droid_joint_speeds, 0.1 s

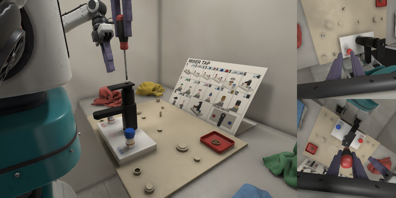R joints 145 -7 -105 74 -32 89 50, 333 99 398, 1 0 -100, -39 92 0, 29. L joints 95 80 -73 124 117 -93 49, 332 264 261, 0 -34 -94, 0 -94 34, 24. Torso joints 352. Base. Camera 117 -397 382, 49 79 -36, 85 -53 -2

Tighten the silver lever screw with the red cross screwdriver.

[-0.27, 0.07, 0.35, 0.01, -0.36, 0.16, -1.35, 1.00, 0.00, 0.00, 0.00, 0.00, 0.00, 0.00, 0.00, 0.81, 0.000, 0.000, 0.000, 0.00]
